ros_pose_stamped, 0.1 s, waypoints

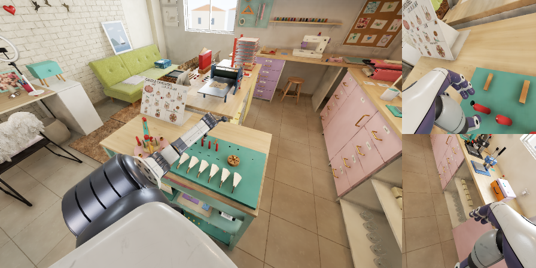R 514 -137 423, 0 0 -100, 96 -29 0, 96, tips 15 -12 123, 21 106 124, 4 106 125, -13 107 122, -28 104 102. L 528 571 100, 0 0 -100, -26 -97 0, 37, tips 15 -21 124, 24 -73 126, 7 -73 125, -10 -40 66, -21 -39 59. Head 51 42. Camera 103 65 721, 47 58 -67, 77 -63 0
right_pose: {position: {x: 0.5140, y: -0.1368, z: 0.4226}, orientation: {x: 0.805, y: 0.594, z: 0.001, w: 0.001}}
right_gripper: {position: 0.0960}
right_thumb: {thumb_x: 0.0150, thumb_y: -0.0119, thumb_z: 0.1231}
right_index: {index_x: 0.0211, index_y: 0.1056, index_z: 0.1242}
right_middle: {middle_x: 0.0040, middle_y: 0.1062, middle_z: 0.1253}
right_ring: {ring_x: -0.0125, ring_y: 0.1067, ring_z: 0.1216}
right_little: {little_x: -0.0281, little_y: 0.1044, little_z: 0.1022}
left_pose: {position: {x: 0.5278, y: 0.5709, z: 0.0997}, orientation: {x: 0.992, y: -0.129, z: -0.001, w: 0.001}}
left_gripper: {position: 0.0369}
left_thumb: {thumb_x: 0.0149, thumb_y: -0.0212, thumb_z: 0.1245}
left_index: {index_x: 0.0237, index_y: -0.0731, index_z: 0.1256}
left_middle: {middle_x: 0.0067, middle_y: -0.0731, middle_z: 0.1253}
left_ring: {ring_x: -0.0096, ring_y: -0.0399, ring_z: 0.0659}
left_little: {little_x: -0.0215, little_y: -0.0395, little_z: 0.0591}
head: {pan: 0.886, tilt: 0.733}

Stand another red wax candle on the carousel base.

right_pose: {position: {x: 0.5145, y: -0.1365, z: 0.4226}, orientation: {x: 0.805, y: 0.594, z: 0.001, w: 0.001}}
left_pose: {position: {x: 0.5282, y: 0.5709, z: 0.0743}, orientation: {x: 0.991, y: -0.134, z: 0.002, w: 0.000}}
left_gripper: {position: 0.0382}
left_thumb: {thumb_x: 0.0150, thumb_y: -0.0204, thumb_z: 0.1245}
left_index: {index_x: 0.0237, index_y: -0.0737, index_z: 0.1256}
left_middle: {middle_x: 0.0066, middle_y: -0.0737, middle_z: 0.1252}
left_ring: {ring_x: -0.0097, ring_y: -0.0401, ring_z: 0.0655}
left_little: {little_x: -0.0209, little_y: -0.0395, little_z: 0.0584}
head: {pan: 0.870, tilt: 0.734}
